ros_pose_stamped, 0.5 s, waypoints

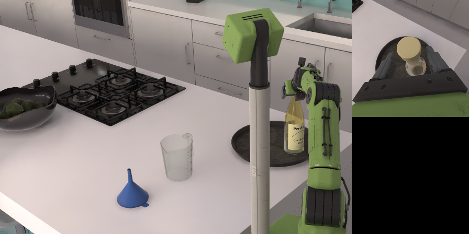R 537 434 249, 54 55 -63, 71 -70 0, 72. Camera -1098 -616 1150, 62 64 -45, 69 -72 -8
pose: {position: {x: 0.5369, y: 0.4345, z: 0.2494}, orientation: {x: -0.834, y: -0.350, z: -0.395, w: 0.164}}
gripper: {position: 0.0722}

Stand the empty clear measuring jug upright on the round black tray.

pose: {position: {x: 0.4896, y: 0.4019, z: 0.2917}, orientation: {x: -0.824, y: -0.371, z: -0.391, w: 0.174}}
